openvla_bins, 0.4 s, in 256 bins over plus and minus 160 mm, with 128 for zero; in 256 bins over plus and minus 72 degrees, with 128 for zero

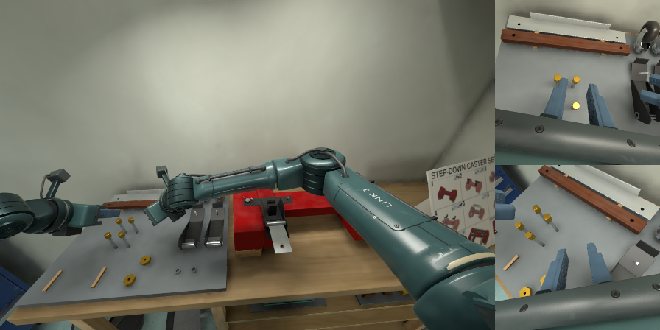R -262 143 508, -59 40 71, 57 -42 71, 28. L -398 138 473, 6 25 97, 100 3 -7, 28. Base. Head -15 31. Camera 525, 0 -86 -52

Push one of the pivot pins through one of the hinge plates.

128 128 128 128 128 128 66 128 128 128 128 128 128 66 129 148 144 128 128
